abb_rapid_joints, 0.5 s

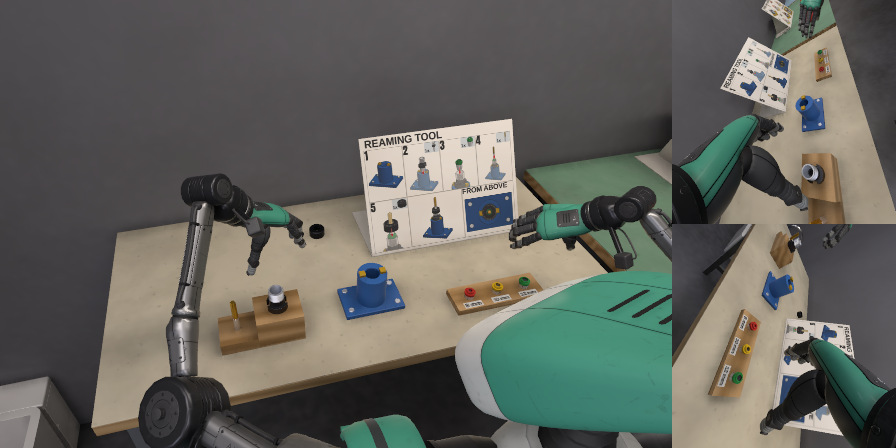R joints 47 62 -18 108 82 -75 -53, 544 -293 160, 45 -17 -88, 32 95 -2, 96, tips 15 -12 123, 21 106 124, 4 106 125, -13 107 122, -28 104 102. L joints 78 51 -36 82 93 -95 -32, 554 279 228, -1 -1 -100, -51 86 0, 96, tips 15 12 123, 21 -106 124, 4 -106 125, -13 -107 122, -28 -104 102. Torso joints 231. Base. Camera -154 302 879, 76 -15 -64, -20 -98 0
T_ROB_R: MoveAbsJ [46.9,61.5,-18.1,107.7,82.2,-74.6,-52.7], vmax, fine, tool0;
T_ROB_R: g_MoveTo 96.0;
T_ROB_R: Set_thumb [15.1,-12.0,123.1];
T_ROB_R: Set_index [21.1,105.7,124.2];
T_ROB_R: Set_middle [4.0,106.2,125.3];
T_ROB_R: Set_ring [-12.5,106.7,121.6];
T_ROB_R: Set_little [-28.1,104.4,102.2];
T_ROB_L: MoveAbsJ [78.2,50.9,-35.6,81.7,92.6,-95.1,-32.4], vmax, fine, tool0;
T_ROB_L: g_MoveTo 96.0;
T_ROB_L: Set_thumb [15.1,12.0,123.1];
T_ROB_L: Set_index [21.1,-105.6,124.2];
T_ROB_L: Set_middle [4.0,-106.2,125.3];
T_ROB_L: Set_ring [-12.5,-106.9,121.5];
T_ROB_L: Set_little [-28.1,-104.4,102.2];
Set_torso [230.6];
Set_base [0.0,0.0,0.0];

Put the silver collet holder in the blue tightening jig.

T_ROB_R: MoveAbsJ [36.9,62.7,-17.6,108.8,80.1,-66.3,-55.3], vmax, fine, tool0;
T_ROB_R: Set_thumb [14.9,-11.9,123.1];
T_ROB_R: Set_index [21.1,105.6,124.2];
T_ROB_R: Set_middle [3.9,106.2,125.3];
T_ROB_R: Set_ring [-12.6,106.7,121.6];
T_ROB_R: Set_little [-28.1,104.3,102.2];
T_ROB_L: MoveAbsJ [68.0,53.7,-34.8,84.3,92.1,-88.0,-36.8], vmax, fine, tool0;
T_ROB_L: g_MoveTo 65.2;
T_ROB_L: Set_thumb [15.3,-8.7,124.2];
T_ROB_L: Set_index [21.0,-85.3,125.4];
T_ROB_L: Set_middle [4.0,-85.6,125.3];
T_ROB_L: Set_ring [-12.5,-86.0,121.6];
T_ROB_L: Set_little [-27.2,-92.1,108.3];
Set_base [-0.1,0.0,0.0];
